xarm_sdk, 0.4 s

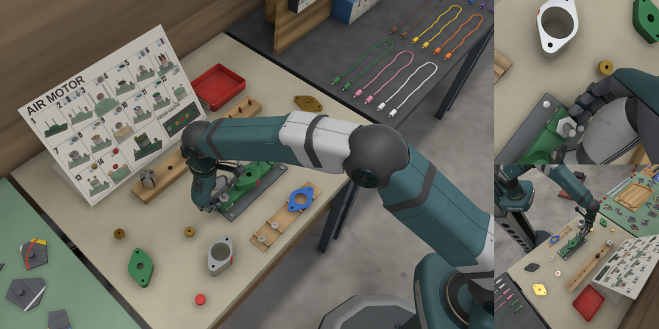R 556 -306 67, -45 -39 -80, 60 52 -60, 42, tips 15 18 124, 21 75 125, 4 75 125. Base. Camera 514 238 964, -2 -58 -82, -100 3 0
arm.set_servo_cartesian([556.1, -305.7, 67.3, -143.0, 0.1, 130.9])
arm.set_gripper_position(371)
arm.move_thumb(15.2, 18.4, 124.1)
arm.move_index(21.4, 75.4, 124.9)
arm.move_middle(4.2, 75.2, 124.7)
base.move(0.0, 0.0, 0.0)

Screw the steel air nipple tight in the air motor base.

arm.set_servo_cartesian([551.8, -303.9, 66.7, -143.0, 0.2, 186.3])
arm.move_thumb(15.3, 18.5, 124.2)
arm.move_middle(4.2, 75.3, 124.6)
base.move(0.1, 0.0, 0.0)
